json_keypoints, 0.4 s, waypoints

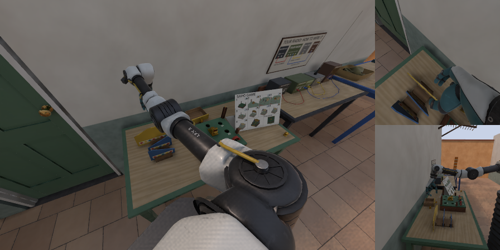R 645 -314 307, -37 21 -90, 90 -16 -41, 42, tips 15 18 124, 23 75 125, 6 75 125, -10 40 66, -21 40 59. Base. Head -46 46. Camera 52 -57 784, 48 -50 -72, -72 -70 0
{"arm": {"points": [690.1, -339.2, 415.5, 617.4, -308.6, 319.9, 673.1, -318.8, 294.4], "thumb": [14.9, 18.3, 123.8], "index": [23.5, 75.5, 125.5], "middle": [6.3, 75.5, 125.4], "ring": [-9.8, 40.1, 65.8], "little": [-21.0, 39.6, 59.1]}, "base": [0.0, 0.0, 0.000], "head": [-0.800, 0.801]}

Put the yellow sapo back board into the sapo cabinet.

{"arm": {"points": [690.0, -340.0, 415.7, 617.1, -309.2, 320.1, 673.2, -319.4, 294.5], "thumb": [15.0, 17.9, 124.3], "index": [23.9, 74.9, 125.5], "middle": [6.3, 75.4, 125.5], "little": [-21.6, 39.5, 58.5]}, "base": [6.7, 49.5, 0.034]}
